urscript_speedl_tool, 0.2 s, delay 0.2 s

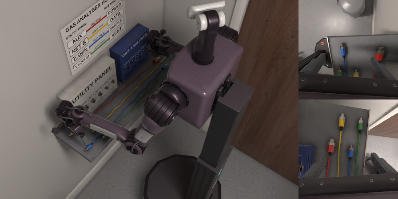R 90 1435 1331, 26 94 22, 89 -14 -44, 110. L -327 1439 800, 18 98 -12, -68 21 71, 110. Base. Camera 1531, 1 81 58, 100 -1 0

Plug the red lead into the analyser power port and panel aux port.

speedl(in_tool([0.001, -0.002, 0.001, 0.00, 0.00, 0.00]), a=5) # right
rq_move(0) # right
speedl(in_tool([-0.001, 0.002, 0.000, 0.00, 0.00, 0.00]), a=5) # left
rq_move(0) # left
set_base([0.010, -0.014, -0.02])
